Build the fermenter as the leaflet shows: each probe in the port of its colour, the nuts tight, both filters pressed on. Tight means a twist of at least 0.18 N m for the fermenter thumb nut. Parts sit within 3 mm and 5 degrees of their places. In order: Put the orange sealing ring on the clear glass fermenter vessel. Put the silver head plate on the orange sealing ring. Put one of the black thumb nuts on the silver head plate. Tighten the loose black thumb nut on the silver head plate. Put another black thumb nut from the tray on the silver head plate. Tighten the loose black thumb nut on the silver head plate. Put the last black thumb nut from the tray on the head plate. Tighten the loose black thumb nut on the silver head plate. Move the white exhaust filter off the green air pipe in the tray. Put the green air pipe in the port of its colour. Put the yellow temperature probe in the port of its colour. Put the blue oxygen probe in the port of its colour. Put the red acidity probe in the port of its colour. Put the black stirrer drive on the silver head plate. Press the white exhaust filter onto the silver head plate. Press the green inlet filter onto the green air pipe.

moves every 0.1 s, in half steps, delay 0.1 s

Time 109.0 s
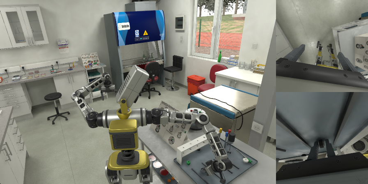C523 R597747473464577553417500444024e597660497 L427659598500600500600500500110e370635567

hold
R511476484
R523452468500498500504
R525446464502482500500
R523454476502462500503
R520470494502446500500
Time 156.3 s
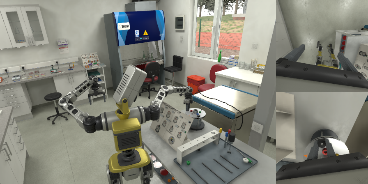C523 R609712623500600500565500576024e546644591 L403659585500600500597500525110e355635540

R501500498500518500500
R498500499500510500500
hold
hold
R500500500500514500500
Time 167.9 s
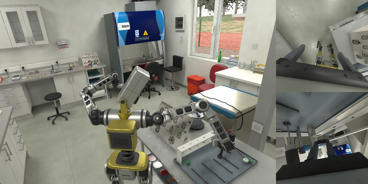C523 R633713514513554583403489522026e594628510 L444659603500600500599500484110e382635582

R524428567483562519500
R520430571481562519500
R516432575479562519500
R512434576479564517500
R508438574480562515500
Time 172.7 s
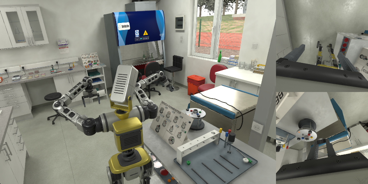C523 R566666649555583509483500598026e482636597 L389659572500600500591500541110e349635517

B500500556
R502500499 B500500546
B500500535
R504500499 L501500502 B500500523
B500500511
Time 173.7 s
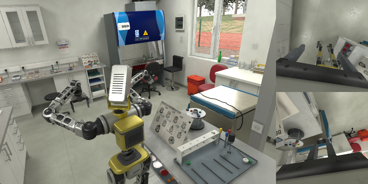C523 R534665670552583520465500594026e461635605 L373659562500600500582500557110e342635505

B552500500
B559500500
B564500499
B567500499
B568500499
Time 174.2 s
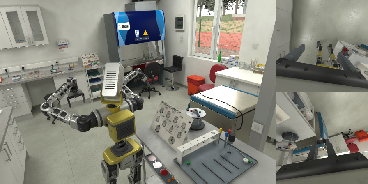C523 R516666694552583520465500594026e443636630 L355659587500600500582500557110e324635531

B568500500
B566500500
B562500499
B556500499
B549500499
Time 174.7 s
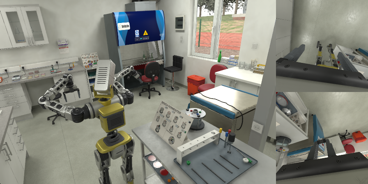C523 R497666723552583519465500594026e424636659 L336660616500600500582500557110e305635560

B540500500
B531500500
B520500500
B509500500
B503500498
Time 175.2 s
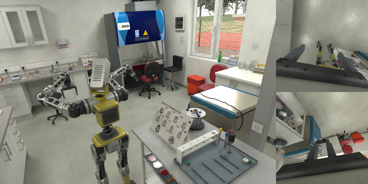C523 R487666737553583519465500594026e416636671 L326660630500600500582500557110e297635572

B504500493
B509500486
B514500479
R501502502 B518499473
L501500502 B521499467
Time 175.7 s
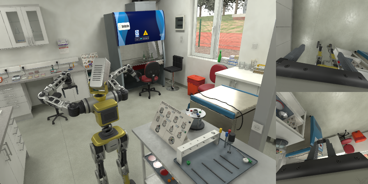C523 R493666737553583517470500595026e419636675 L327659638500600500585500553110e294635583

R502500499500502500500 B525499461
B529499456
R501500502 B532499451
L501500502 B535498445
R502502499 B538498440
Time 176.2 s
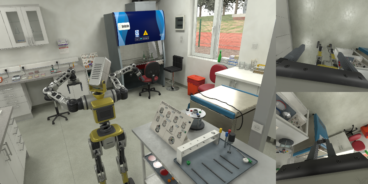C523 R512666736555583508486500599026e429636687 L331659664500600500592500538110e291635618

R502502499 L503500501 B541498435
B544497431
B546497428
B548497425
B550496421
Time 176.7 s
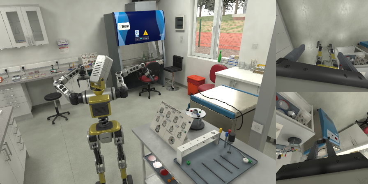C523 R540666727556583494511500599026e448636701 L348659703500600500599500514110e297635669

R502500499 B552496418
B553496417
B554496415
B555495414
L503500499 B556495413
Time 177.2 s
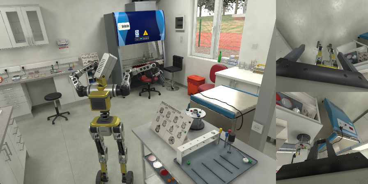C523 R570666708551583477541500591026e475636711 L379659743500600500599500484110e321635727

B556496413
B555496412
B554496413
B554495415
B553496417
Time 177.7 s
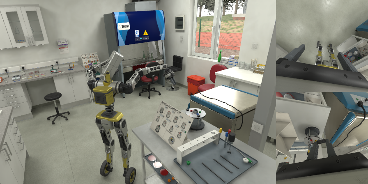C523 R593666679541583462568500574026e504636712 L424659773500600500588500453110e364635776

B552496418
B550497421
B549497424
R500500500 B546497427
B544497431
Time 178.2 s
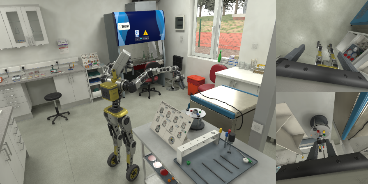C523 R606666648528583452586500551026e530636705 L472660787500600500571500429110e414635807

B541497436
B538498440
L498500500 B535498445
B532499450
R501500502 B529499455
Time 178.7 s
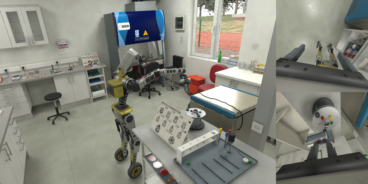C523 R609666621517583447595500530026e547636695 L509660787500600500553500415110e456635820

B525499461
B521499467
L498498501 B517500473
B513500479
B509500486
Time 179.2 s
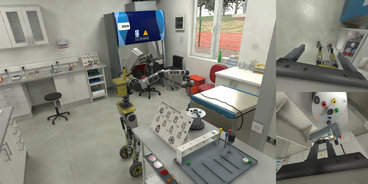C523 R609666607510583445598500518026e556636689 L530659784500600500542500409110e479635823

R501498502 L498500501 B505500492
B505500497
B514500500
B529500500
B544500500
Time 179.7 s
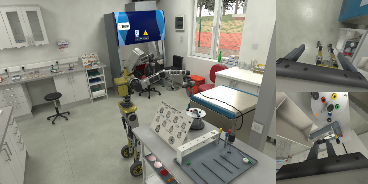C523 R611665606509583445599499516026e562636690 L536659784501600500540500408110e487635825

B554500500
B557500500
B553500500
B544500500
B530500500
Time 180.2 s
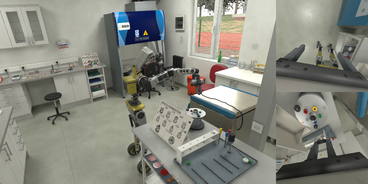C523 R637666618509583445599500516026e587636701 L562660796500600500540500408110e512635836

B513500499
hold
hold
hold
hold
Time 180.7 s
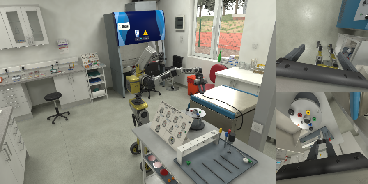C523 R641665619509583445599500516026e590636702 L566659798500600500540500408110e515635838

hold
hold
R498522501491506500500
R498546501479514498500
R500570500466524498500
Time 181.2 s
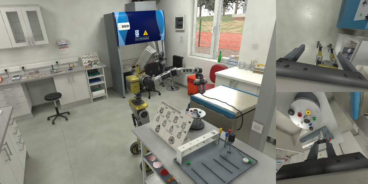C523 R641669619507581441599500513026e590642705 L567659798500600500540500408110e515635838

R502582499458530499500
R502594499454530501500
R504596500455528503500
R501590502464522503500
R499578503472516502500
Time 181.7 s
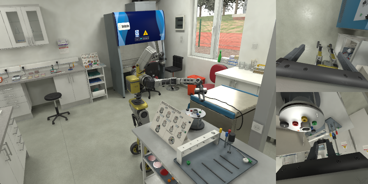C523 R642692619489553416599501487026e589673705 L567659798500600500540500408110e515635838

R498560501485510500500
R500546500
R500526500
R500512500500500500500
hold
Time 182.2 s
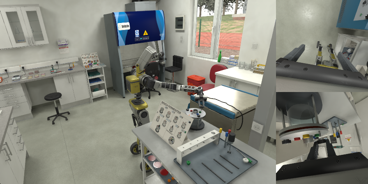C523 R642704620483544412598500481026e587680702 L567659798500600500540500408110e515635838

hold
hold
R501502497
R502506495
R502510495
R502512499
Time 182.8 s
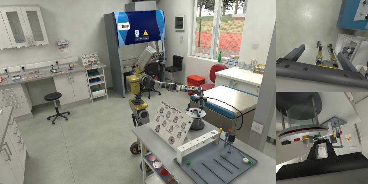C523 R642705619483544412598500481026e588681701 L567659798500600500540500408110e515635838

R500512500
R498518501
R498522501
R500528500
R500532500
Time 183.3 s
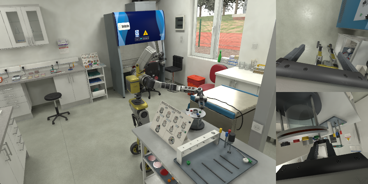C523 R642706619484542411598499482026e587682701 L566659798500600500540500408110e515635838

R499534503
hold
hold
hold
R503518507
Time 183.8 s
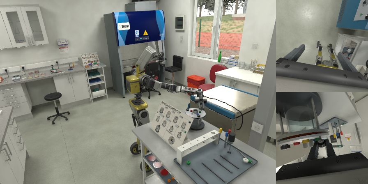C523 R641708618483542411598499481024e587683700 L566659798500600500540500408110e515635838

R503516507
R503508507
R503500507
R505492506
R504482505
R500478500
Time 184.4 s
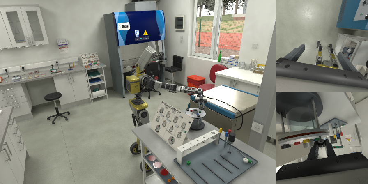C523 R642707619483544412598500481024e588681701 L567659798500600500540500408110e515635838

R500480500
R500488500
R500494500
hold
hold
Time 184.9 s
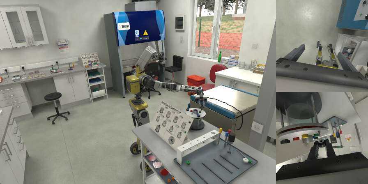C523 R642703619483544412598500481024e588680702 L567659798500600500540500408110e515635838

hold
hold
Re495522489
Re493540479
R499500498e490544474
Re491538471
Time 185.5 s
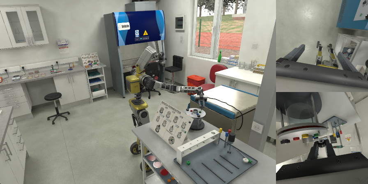C523 R642703619483544412598500481024e586686698 L567659798500600500540500408110e515635838

Re492536468
Re493534464
Re492532462
R491498504496500502500e486534473
R471492509486500504500e471544500
